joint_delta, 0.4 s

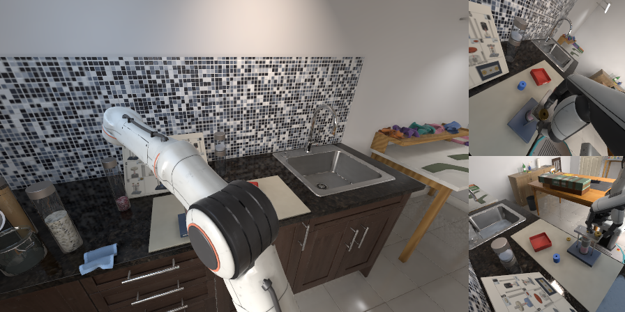R joints -31 24 65 -78 121 60, 629 191 197, 0 1 -100, 30 -95 -1, 22, tips 21 37 177, 22 97 178, 9 62 106, -14 57 94, -30 56 85. Torso joints 430. Camera 31 137 618, 86 -20 -46, -23 -97 0

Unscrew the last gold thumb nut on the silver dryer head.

R501512484486527487496t500505500i499495500m500500500r500500500l500500500
